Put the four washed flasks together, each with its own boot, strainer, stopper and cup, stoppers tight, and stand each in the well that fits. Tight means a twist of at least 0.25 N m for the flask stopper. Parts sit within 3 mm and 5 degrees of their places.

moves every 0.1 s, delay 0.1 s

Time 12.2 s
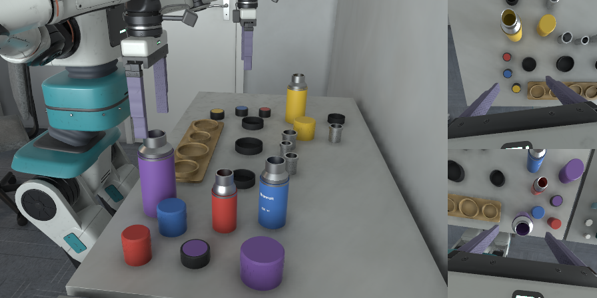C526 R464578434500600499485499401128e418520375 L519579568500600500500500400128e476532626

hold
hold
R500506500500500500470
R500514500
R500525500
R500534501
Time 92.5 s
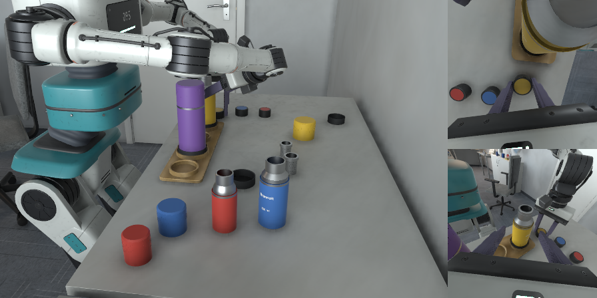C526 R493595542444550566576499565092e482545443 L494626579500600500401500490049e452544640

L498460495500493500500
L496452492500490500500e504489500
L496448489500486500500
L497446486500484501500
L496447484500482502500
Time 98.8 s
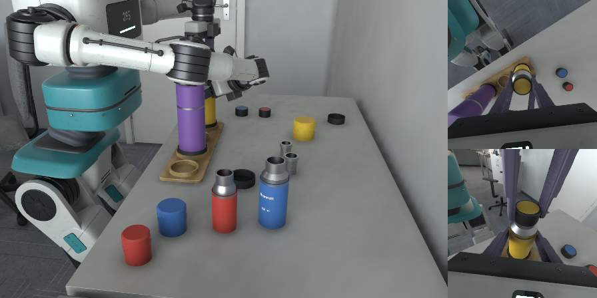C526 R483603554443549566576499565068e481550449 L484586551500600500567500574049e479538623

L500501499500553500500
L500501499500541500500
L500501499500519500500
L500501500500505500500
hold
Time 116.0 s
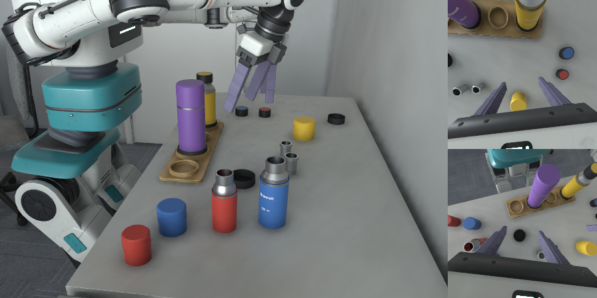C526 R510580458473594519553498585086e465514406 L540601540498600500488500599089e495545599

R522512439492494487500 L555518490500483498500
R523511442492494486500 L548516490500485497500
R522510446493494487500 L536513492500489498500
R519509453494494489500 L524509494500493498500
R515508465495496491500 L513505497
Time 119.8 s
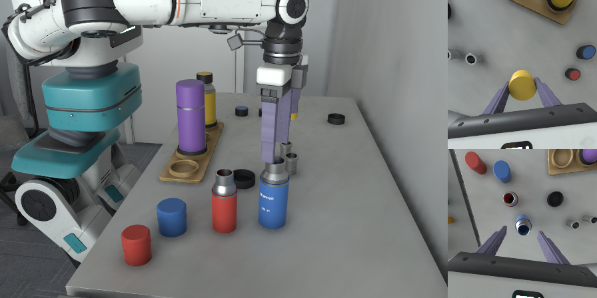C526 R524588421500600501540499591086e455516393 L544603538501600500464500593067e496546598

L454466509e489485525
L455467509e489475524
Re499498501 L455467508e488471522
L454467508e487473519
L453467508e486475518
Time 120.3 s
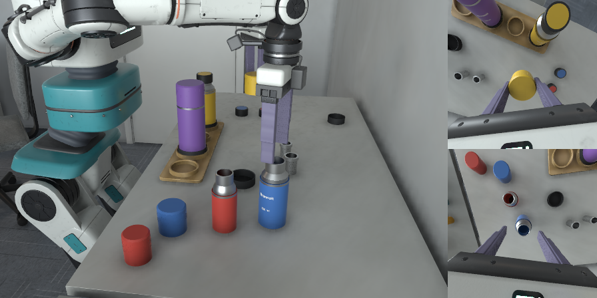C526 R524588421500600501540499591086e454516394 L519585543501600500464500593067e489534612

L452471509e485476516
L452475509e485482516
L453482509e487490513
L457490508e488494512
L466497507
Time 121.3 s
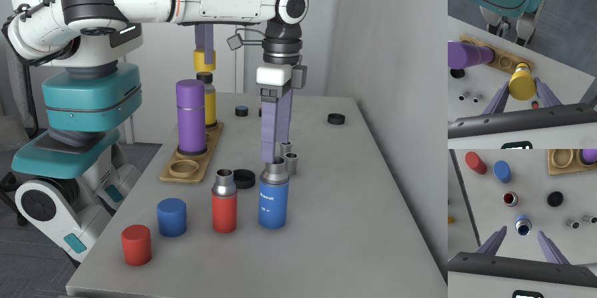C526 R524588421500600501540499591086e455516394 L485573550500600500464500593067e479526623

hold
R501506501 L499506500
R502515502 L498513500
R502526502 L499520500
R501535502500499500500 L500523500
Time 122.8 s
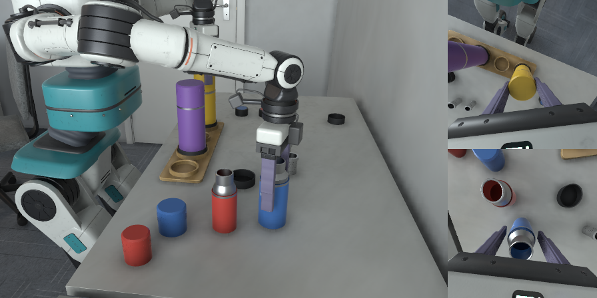C526 R525615423500600501540499592086e458527394 L484589550500600500464500593067e478533625

hold
hold
L500501500
L500502500
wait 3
R500500500500500500460 L499501500500500500517
R500500500500500500460
R500500500500500500460
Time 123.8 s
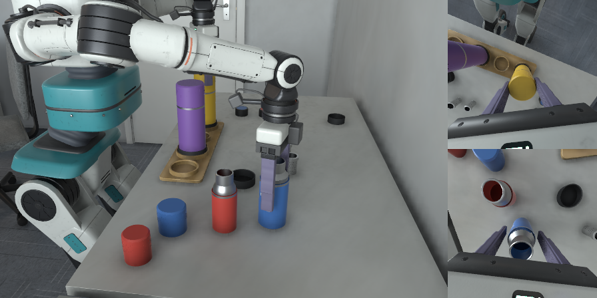C526 R525615423500600501540499592086e458527394 L484589550501600501464500593067e478533625

L500501500500500501500
hold
R500500500500500500460
R500500500500500500490
R500500500500500500490
R500500500500500500490 L500499500
R499497502 L500495500
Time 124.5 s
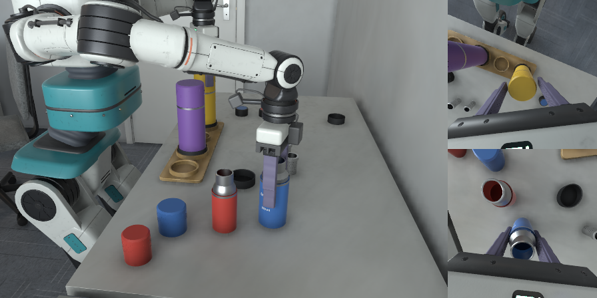C526 R525615423500600501540499592060e458527394 L484589550500600501464499593084e478533624

R498492504500499500500 L501488500
R497486511500496500500 L502478500e500487499
R494483521500492500500 L503471502
R489483533500488500500e503487506 L507469509500498500500
R486485542500485500500e505486509 L512474516500497500500
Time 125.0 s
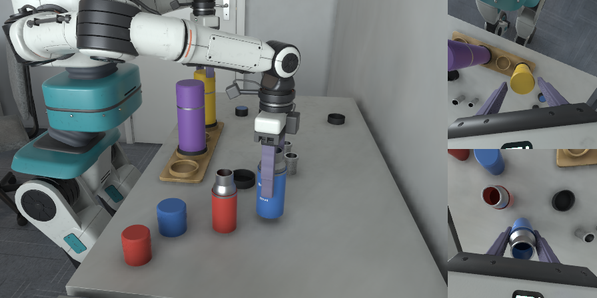C526 R523610429500600501532499595060e459523395 L485579551500600501464499593084e477528625

R483488548500483500500 L519489523500495500500
R481493551500482501500 L524507528500494500500
R482498548500482501500 L526524531500494500500
R484501543500484500500 L526536531500494500500
R488502532501488500500 L525543529501494500500
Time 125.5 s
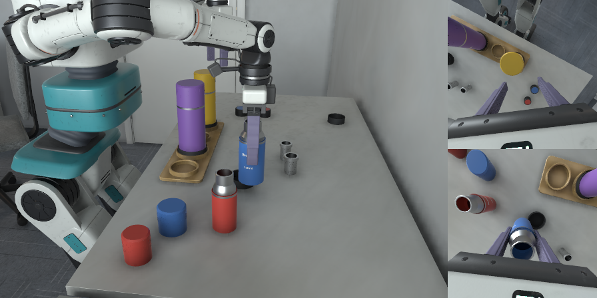C526 R514606455500600500500500600060e464520403 L497581565499600500455500589084e467533633

R492502522501492501500 L524547528501494499500
R497502511501496501500 L524548527501495499500
R499501504500498500500 L523548526500495499500
L521544524500495499500
R500499500 L518538522500495498500e494505503
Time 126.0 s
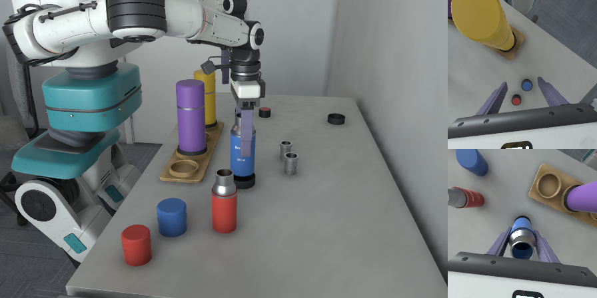C526 R511607463499600501488499599060e467520406 L510606580498600500446499584084e461540637

L514529517500496498500e497503501
L510519511e500500500
L505510505500499499500e501501499
L502504502
hold
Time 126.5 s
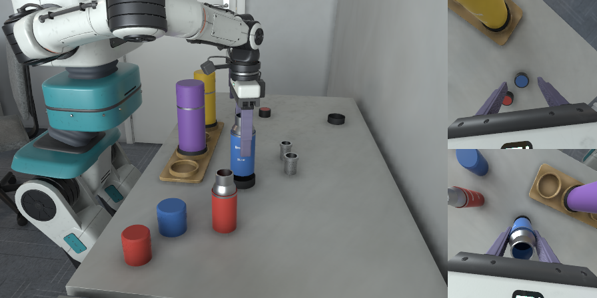C526 R511607463500600501489499599060e467520406 L516618587500600500441500581084e460541637

hold
hold
R500503500
R499506500501500500500
R499508500
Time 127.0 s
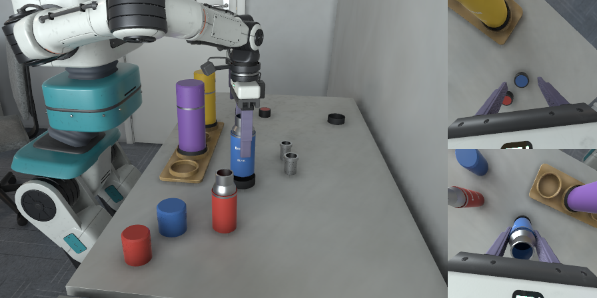C526 R511608463499600501489499599060e467521405 L516618587500600500441500581084e460541637

R500509500
R500510500
R500510500
R500509500
R500507500
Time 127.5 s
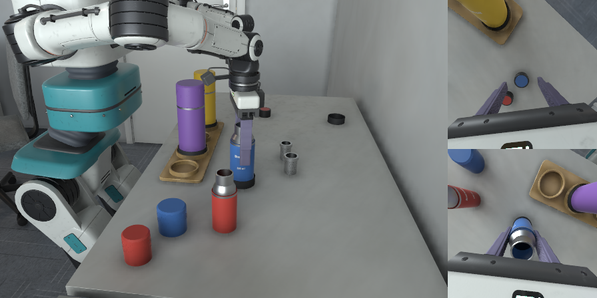C526 R511613463499600501489498599060e467524405 L516618587500600500441500581084e460541637

R500505500
R500503500
R500504499
R500504500
hold
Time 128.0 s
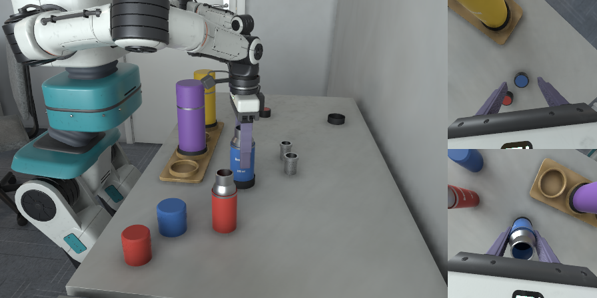C526 R511614463500600501489499599060e468524406 L516618587500600500441500581084e460541637

hold
R499500500
R497495501500499500500
R490487502500494500500e496491497
R482481505500489500500e493486495
R471480509500483500500e492486494
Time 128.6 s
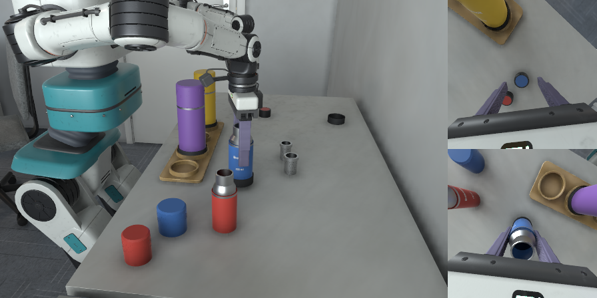C526 R508611464500600501483499598060e466521404 L516618587500600500441500581084e460541637

R462482512500478501500e492488494
R455486515500474501500e493490495
R452491517500472500500e495492497
R454496516500473500500e498495500
R460500513500476501500e501497503
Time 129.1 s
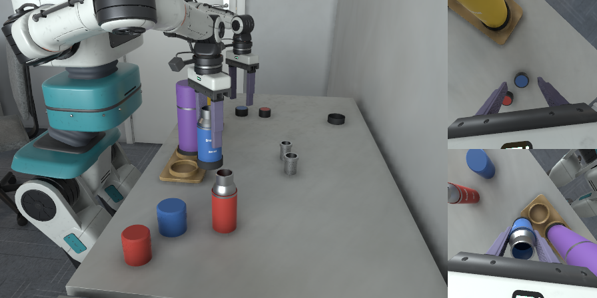C526 R485604472500600501441499581060e463516402 L516618587500600500441500581084e460541637

R469503509500481502500
R478504506500487501500
R487503504500493501500
R495501502
hold
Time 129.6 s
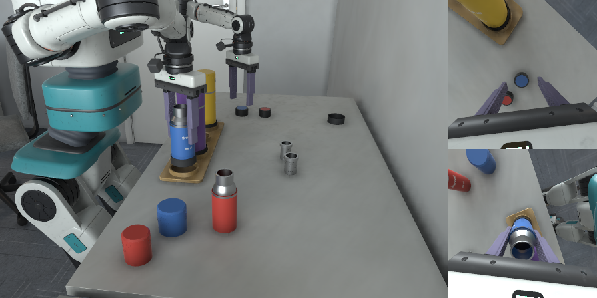C526 R472605475499600500422499563060e464516404 L516618587500600500441500581084e460541637

hold
hold
R500503501500499499500
R500507502
R500509501
R501509500
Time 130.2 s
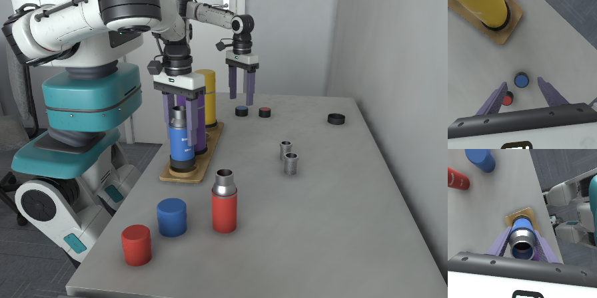C526 R472608476499600500422499562060e465517404 L516618587500600500441500581084e460541637

R500509500
R500507500
R500505500
R500504500
R500503500
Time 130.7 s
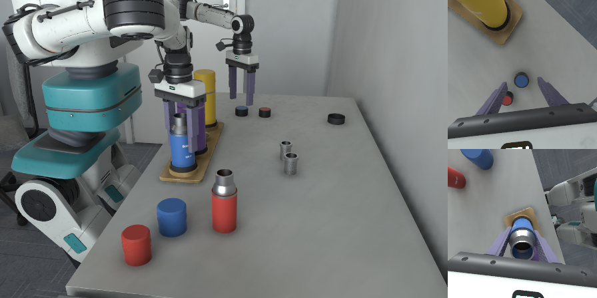C526 R473612476499600500422499562060e466520405 L516618587500600500441500581084e460541637

R500502501
hold
hold
R500499500
hold
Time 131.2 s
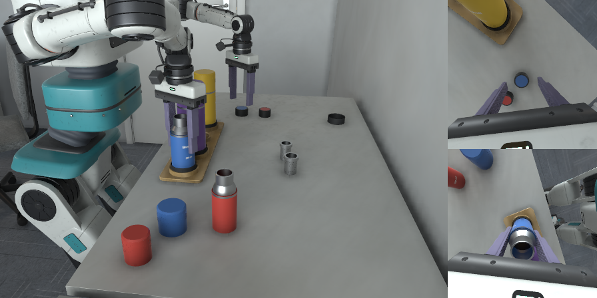C526 R473612476499600500422499562060e466520405 L516618587500600500441500581084e460541637

hold
R500500500
R500500500500500500516
hold
hold
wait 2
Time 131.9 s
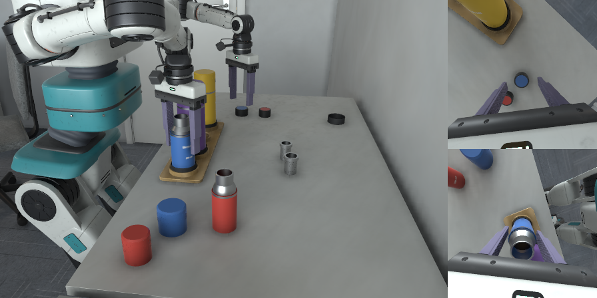C526 R473612476499600500422499562076e466520405 L516618587500600500441500581084e460541637

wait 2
R500497500
R500492500
R499481500
R500469500
R501457500
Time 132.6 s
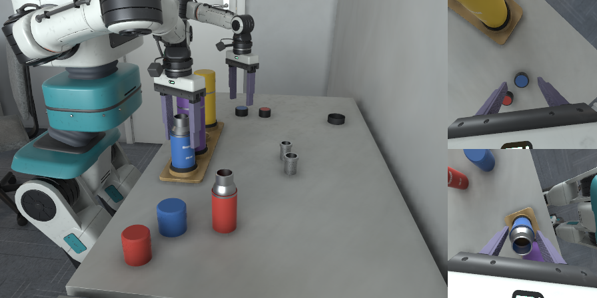C526 R473604476500600501421499562076e464516404 L516618587500600500441500581084e460541637

R503449500
R508451500e488477499
R516457500
R529471500
R540486501
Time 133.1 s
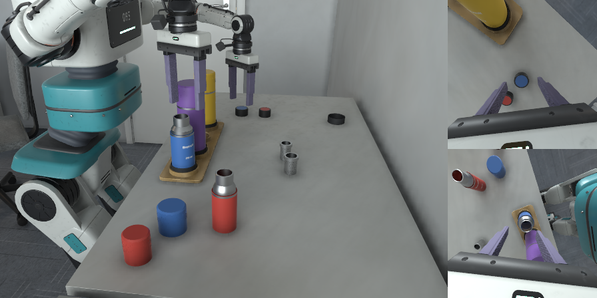C526 R480580476500600501422499562076e459506404 L515618587500600500441500581084e460541637

R547502501
R551515501500500500500
R552523502e519514518
R552527502
R552528502
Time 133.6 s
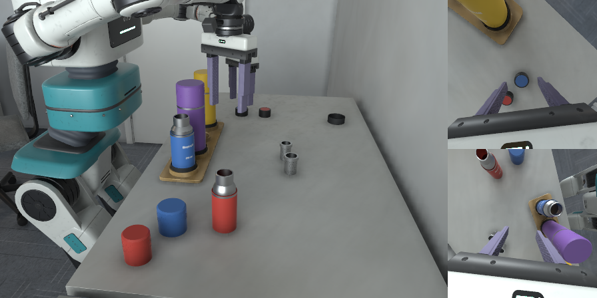C526 R507587477498600501422498562076e469513413 L516618587500600500441500581084e460541637

R552529501
R551529500
R550529500
R546529501
R540530501
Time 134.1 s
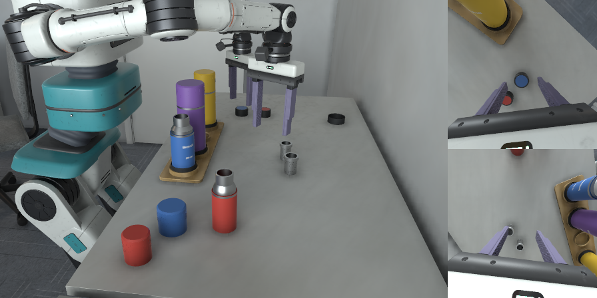C526 R534603477498600501422497562076e478526428 L516618587500600500441500581084e460541637

R529526500
R518521500
R510513500
R505506500
R502502500
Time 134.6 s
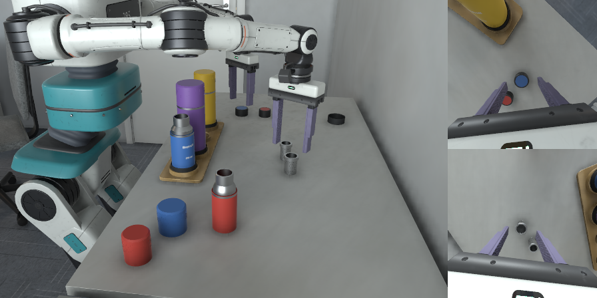C526 R543612477499600501422498562076e481533436 L516618587500600500441500581084e460541637

hold
hold
hold
R500504499500500500485
R500510498
R500515498
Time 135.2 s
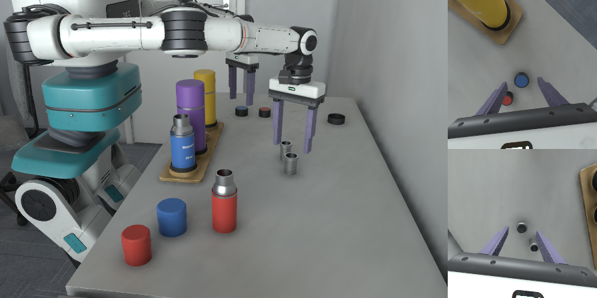C526 R543613477499600501422499562076e481534436 L516618587500600500441500581084e460541637

R500515499
R500510499
R500505499499500500500
hold
R500501500
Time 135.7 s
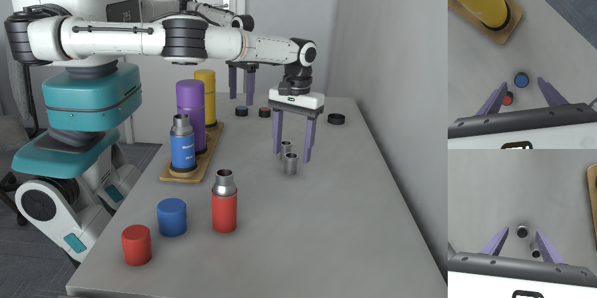C526 R543619476499600500422499562061e481537436 L516618587500600500441500581084e460541637

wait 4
R500500500500500500460
R500500500500500500460
R500500500500500500460
R500500500500500500460
R500500500500500500462
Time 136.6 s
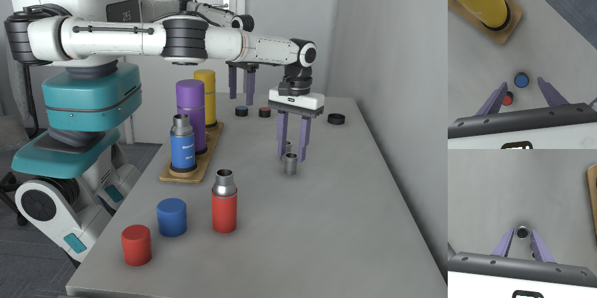C526 R543619476499600500422499562038e481537436 L516618587500600500441500581084e460541637

hold
R499497500
R498493500
R493486500
R485479500
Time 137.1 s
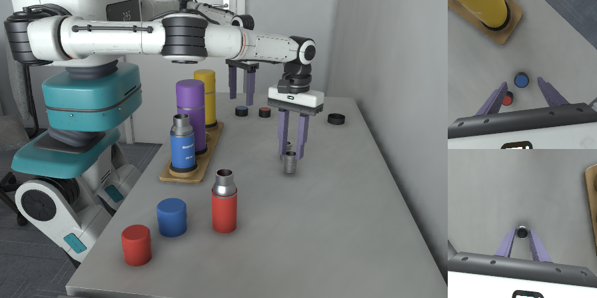C526 R541616476499600500421499562038e481535434 L516618587500600500441500581084e460541637

R476472500
R466469500e489472473
R459468499
R455468499
R453469500
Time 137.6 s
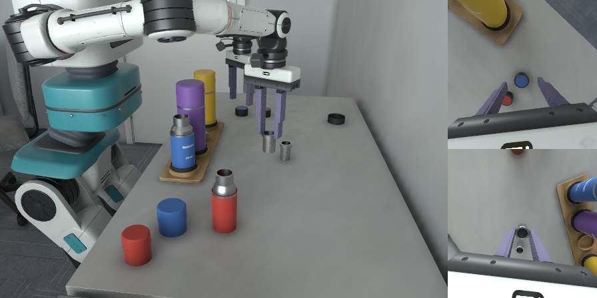C526 R523599476500600500421500562038e474521419 L516618587500600500441500581084e460541637

R452469500
R452469500
R452468499
R452469499
R451471500e481480486
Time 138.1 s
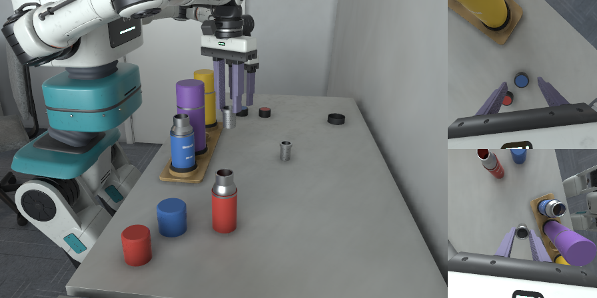C526 R497582476500600500422500562038e464510408 L516618587500600500441500581084e460541637

R452477500e482481488
R454483499
R461490499
R471497500
R483500501
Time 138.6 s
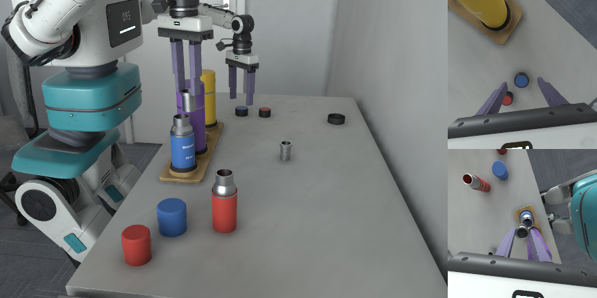C526 R475575475500600500422500562038e457503403 L516618587500600500441500581084e460541637

R492501500
R497501500
hold
hold
hold
R500503500 L501504499500500500485
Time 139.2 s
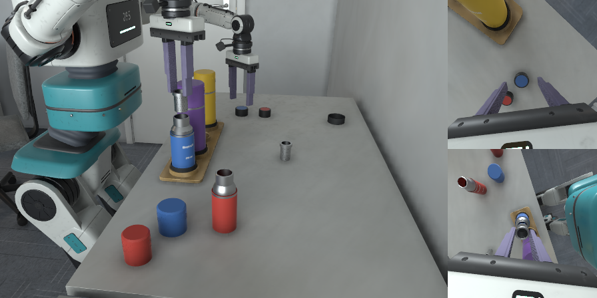C526 R473575475499600500422499562038e456503403 L516618587500600500441500581084e460541637

R499507500 L501508499
R499510499 L501514499
R499511499501501500500 L501519500
R500513500 L501519500
R500515501500500500500 L501515500
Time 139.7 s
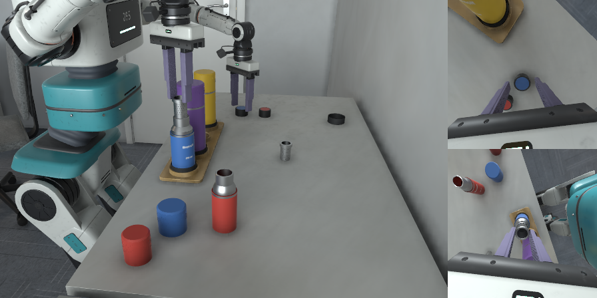C526 R472581475499600501422499563038e457505402 L516625586500600500441500581069e462543636

R499515501 L501509500
R499514501 L500505500
R499512500
R500509500
R500506500
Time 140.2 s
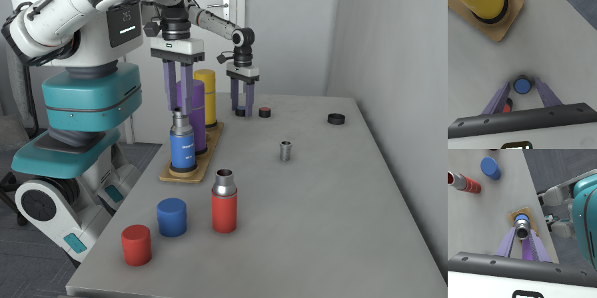C526 R472588476499600500422499562038e459508402 L516628586500600500441500581069e462544636

R500504500
R500503500
Re499497500
R500501500
hold
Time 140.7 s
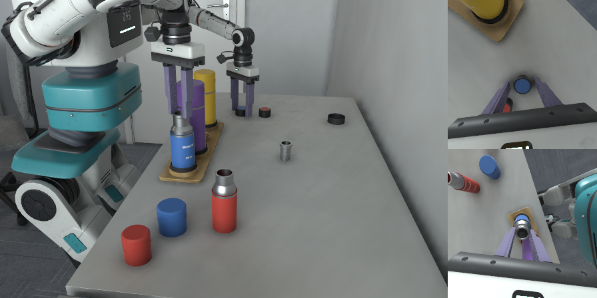C526 R472589476499600500422499562038e460508403 L516628586500600500441500581069e462544636

hold
R500500500500500500540 L500500500501500500460
L500500500501500500460
L500500500500500500460
hold
L500500500500500500460
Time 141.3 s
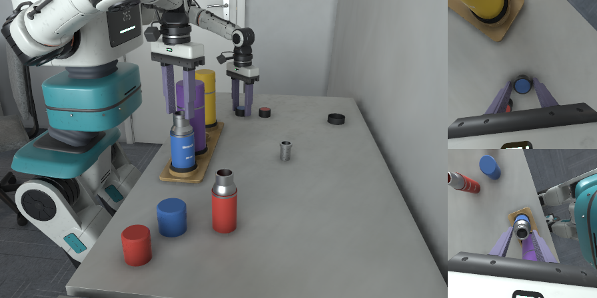C526 R472589476499600500422499562074e460508403 L516628586500600501441499581045e462544636

L500500500500500500490
R500499499 L500499499500500500490
R499497497499503501500 L500495499500500500490
R497493493498507502500 L500489499500499500500
R494489486496515504500 L499479497500496500500
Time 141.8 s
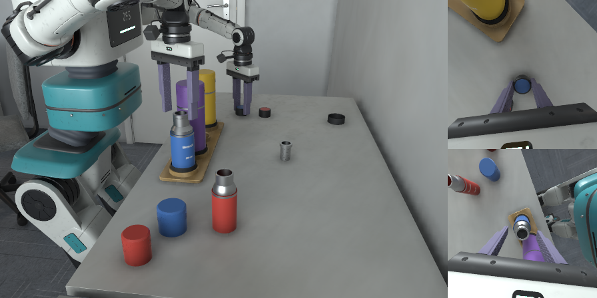C526 R472588474497600499425499566078e459507402 L516626586500600501441499581045e462543636

R491486480494522507500 L497469493500494500500
R486487476492529511500 L494460486500489501500
R481491476492535514500 L492454479500483501500
R479495479493538515500e488500489 L490453473500479501500
R478497483495539517500e485503485 L487453469500476500500e516487490
